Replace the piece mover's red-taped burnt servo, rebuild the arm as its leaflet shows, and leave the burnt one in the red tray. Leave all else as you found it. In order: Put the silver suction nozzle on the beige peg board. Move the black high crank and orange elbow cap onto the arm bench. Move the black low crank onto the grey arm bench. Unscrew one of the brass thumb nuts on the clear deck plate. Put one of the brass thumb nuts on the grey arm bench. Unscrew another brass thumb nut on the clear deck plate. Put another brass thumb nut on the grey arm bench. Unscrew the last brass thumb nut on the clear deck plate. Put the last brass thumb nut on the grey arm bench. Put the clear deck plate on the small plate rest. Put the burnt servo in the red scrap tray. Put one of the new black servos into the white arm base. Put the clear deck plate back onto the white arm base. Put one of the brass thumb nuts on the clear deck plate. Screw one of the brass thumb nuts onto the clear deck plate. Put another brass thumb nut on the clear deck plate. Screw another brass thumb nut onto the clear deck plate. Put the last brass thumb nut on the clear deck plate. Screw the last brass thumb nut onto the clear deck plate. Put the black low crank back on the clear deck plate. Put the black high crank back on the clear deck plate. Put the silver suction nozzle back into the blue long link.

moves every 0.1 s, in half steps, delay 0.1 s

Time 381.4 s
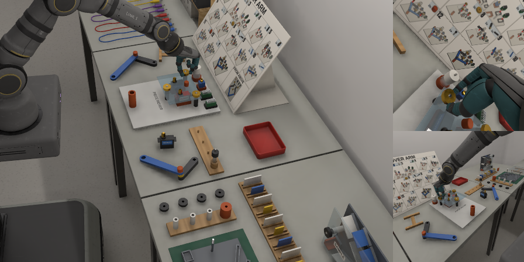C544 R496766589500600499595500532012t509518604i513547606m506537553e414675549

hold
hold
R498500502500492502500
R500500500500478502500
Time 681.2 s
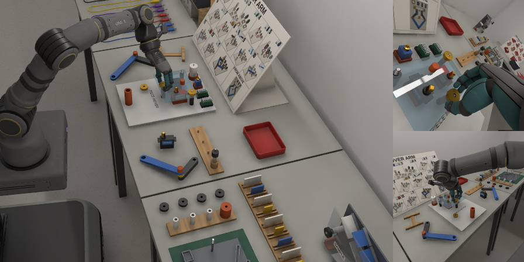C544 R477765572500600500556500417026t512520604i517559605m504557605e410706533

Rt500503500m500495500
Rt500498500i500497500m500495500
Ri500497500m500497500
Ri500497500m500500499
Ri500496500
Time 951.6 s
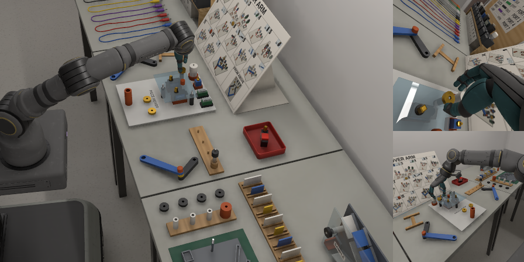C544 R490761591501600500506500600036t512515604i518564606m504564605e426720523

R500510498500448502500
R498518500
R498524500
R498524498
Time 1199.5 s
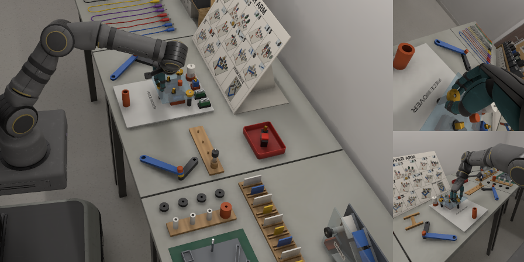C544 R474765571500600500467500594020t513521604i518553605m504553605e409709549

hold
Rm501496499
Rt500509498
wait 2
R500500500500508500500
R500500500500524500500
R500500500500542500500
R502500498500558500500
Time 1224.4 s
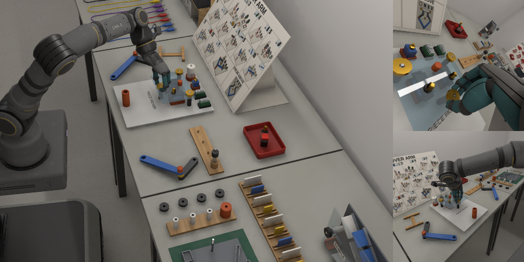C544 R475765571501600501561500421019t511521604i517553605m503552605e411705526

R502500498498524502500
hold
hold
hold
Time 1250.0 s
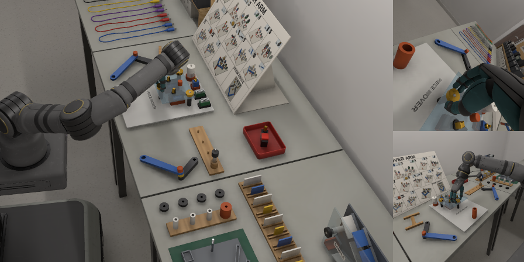C544 R474765571500600500466500594027t513519604i518558606m504559605e428735499

Ri500494500m500495500
Rt500499500i500494500m500495500
Ri500499499m500495500
Rm500495500
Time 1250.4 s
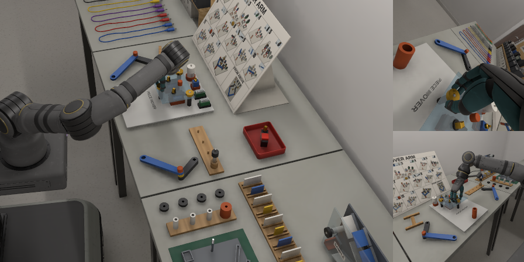C544 R474765571500600500466500594022t512519605i518554606m504553606e428735499

Rt501506499i500494498m500499499
Rt501512498i499490498m500498498
Rt502518495i499486496m500496497
Rt501514497i499488497
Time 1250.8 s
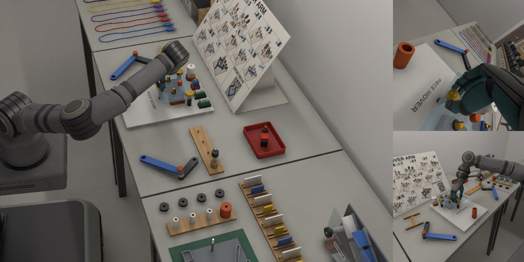C544 R474765571500600500466500594020t513521604i518553606m504553605e428735499

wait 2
R500500498500504500500m500496499
R500500498500518500500
R500500498500534500500
R502500498500552500500t502515496i499487495
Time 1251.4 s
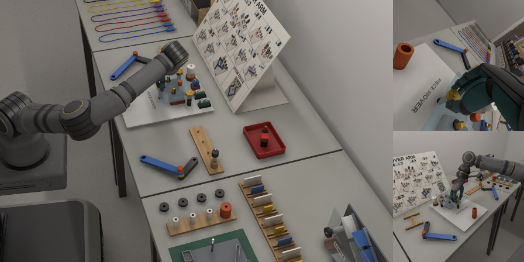C544 R474765571500600500473500596019t511521604i518553606m503553605e426735497

R502500498500562500500t503516495
R502500498500570500500
R502500498500572498500
R502500498502574498500
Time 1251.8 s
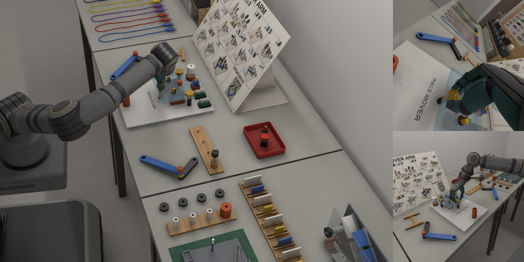C544 R474765571500600499506501600019t512522604i517553606m503553605e420729492

R502500498502572498500
R502500498502572500500
R502500498500572500500
R502500498500574500500
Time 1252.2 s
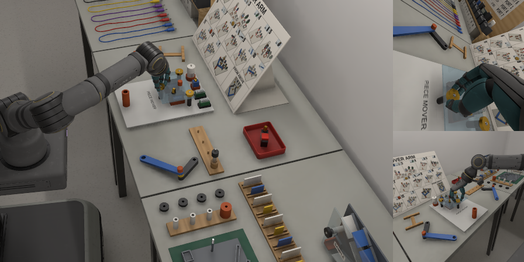C544 R475765571500600500543500590019t512522604i517553606m503553605e411719491

R502500500500574500500
R502500500500574500500
R502500500500572500500
R502500500500572500500
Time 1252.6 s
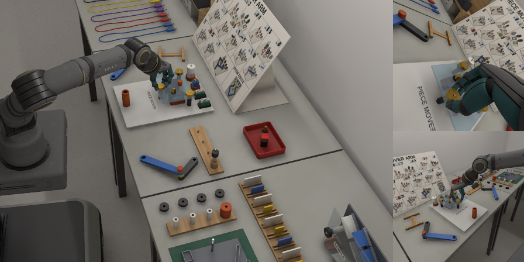C544 R475765571500600500570500571019t512522604i517553606m503552605e403710496

R502500498500572500500
R502500498500572500500
R502500498500572500500
R502500498500572500500
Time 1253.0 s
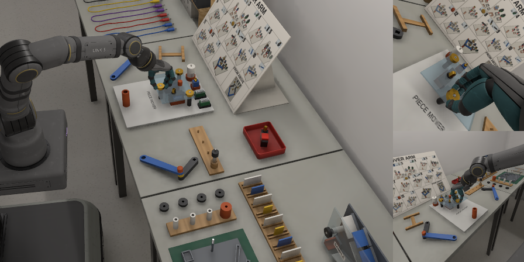C544 R475765571499600500594501535019t512522604i517553606m503552605e391697514

R502500498500572498500
R502498498500572498500
R500498498500572498500
R502498498500572498500
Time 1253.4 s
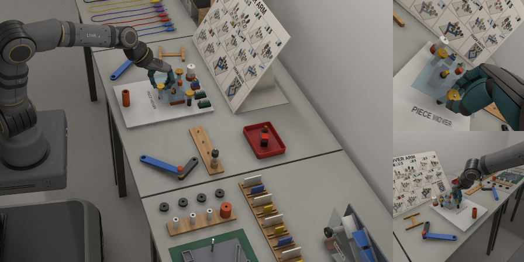C544 R475765571499600500600501503019t512521604i517553605m503552605e387695524

R502498498500572498500
R502498498498574500500
R500500498498574500500e572526496
R500500498500574500500e582534496
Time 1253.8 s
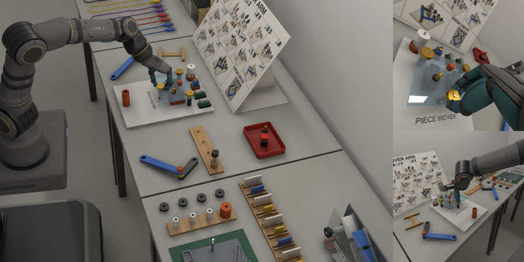C544 R475765571500600500594500465019t512521604i517553605m503552605e393697526

R500500498500572498500e584540496
R502500498500572500500e586546502
R502500498500570500500i500486495m500497499e582550508
R502500498500566500500
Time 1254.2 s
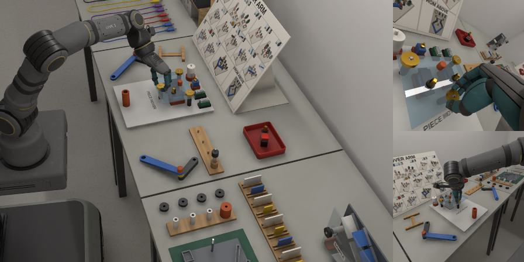C544 R475765571500600500571500429019t511521604i517553605m503552605e408704525

R500500498500558500500
R500500500498540500500
hold
R500500500500510500500
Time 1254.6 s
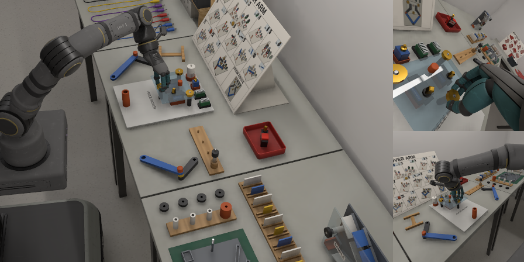C544 R475765571500600500552500414019t511521604i518552605m503552605e414708528

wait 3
Rt504512498i499490497m500498500
Rt501503500i500497500m500499500
Rt500499500i500501500m500501500
Rt500499500i500501500m500501500
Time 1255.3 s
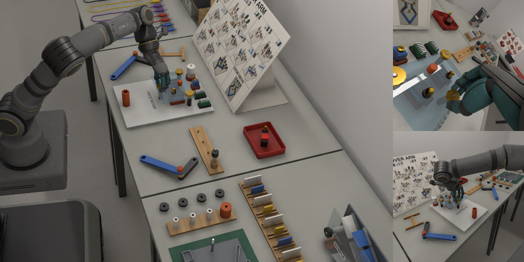C544 R475765571500600500549500413021t510520604i518554606m503553606e415709529

Rt500498499i500502499m500502499
Rt500498500i500502500m500503500
Rt501494500i500508500m500508500
Ri500509500m500509500
Rt502497500
hold
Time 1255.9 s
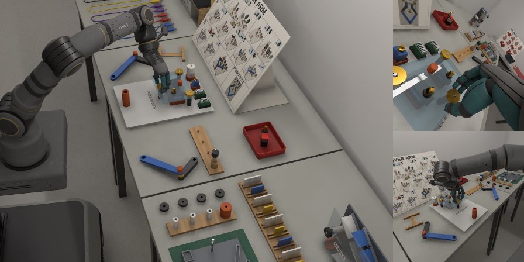C544 R475765571500600500549500413035t511515604i518562606m503561605e415709529

Rm501501500
hold
R502498498
R500490498
R500484498500496500500
R500478498500482500500
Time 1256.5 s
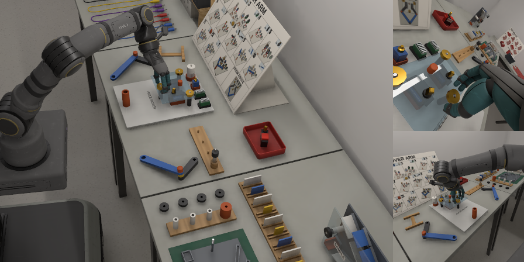C544 R475765571500600500549500413037t512515604i518564605m504563605e415709529

R500480498500462500500
R500486498500438500500
R498492498500420500500
R498496498500408500500
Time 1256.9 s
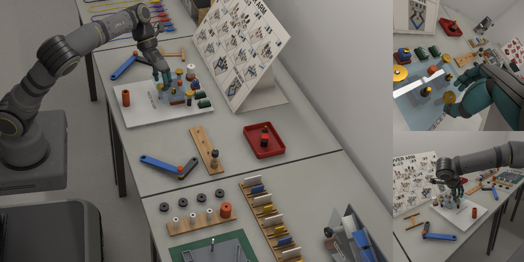C544 R475762571500600500562500421037t512515604i518564605m504563605e411706526

R498498500500402500500
R500500500500400500500
R500500500500398500500e470502418
R500498500500398500500
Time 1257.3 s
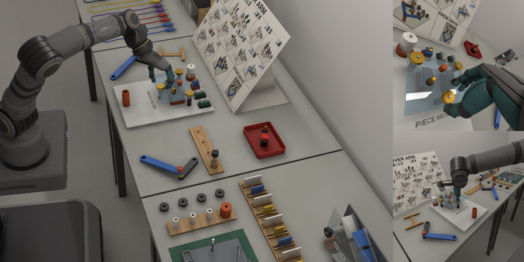C544 R475762571500600500594500467037t512515604i518564605m504563605e401701514

R500496500500398500500
R500496500500400500500e522558396
R500498500500400500500
R502498498502400500500
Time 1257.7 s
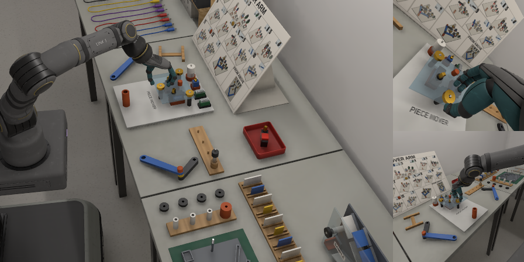C544 R475762571500600499598500520037t512515604i518564605m504563605e403708499

R502500498502400500500e554598418
R502500498502400500500
R500500500500398500500
R500502500500398500500
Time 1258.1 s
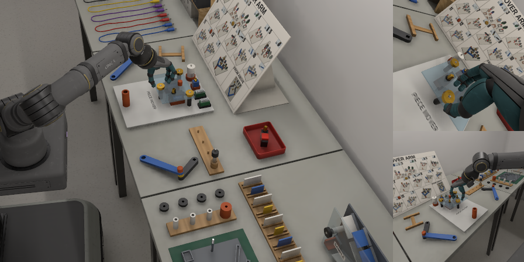C544 R475762571500600500579500561037t512515604i518564605m504563605e409719490

R500502500500398500500
R500502500500398500500e556564516
R498502500500398500500e548536532
R498500500500398500500e544514546
